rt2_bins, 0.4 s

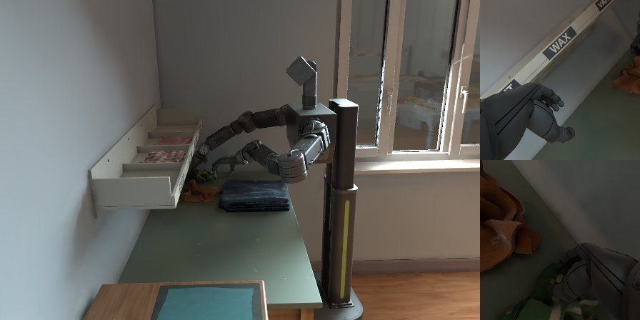R 628 -403 17, -3 -1 -100, 99 16 -4, 28, tips 13 19 104, 18 60 106, 3 59 105, -11 60 103, -23 62 91. L 468 126 242, 40 -15 -90, -85 31 -43, 40, tips 13 -12 105, 18 -65 106, 3 -65 105, -10 -66 102, -23 -68 92. Base. Camera 536 1867 867, -8 -95 -31, -100 9 -2

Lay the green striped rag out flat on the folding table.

0 128 128 124 128 128 128 166 128 128 128 128 128 128 128 128 128 128 128 128 128 128 128 128 128 128 128 128 128 127 128 128 128 128 128 128 128 128 128 128 128 128 128 128 128 128 128 128
